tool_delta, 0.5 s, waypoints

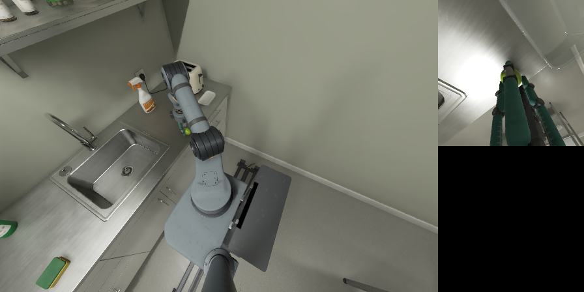R -230 822 650, 0 100 0, 49 0 87, 49. Base. Camera 847, 0 84 54, 100 0 0

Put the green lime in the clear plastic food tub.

R501503449499500500490
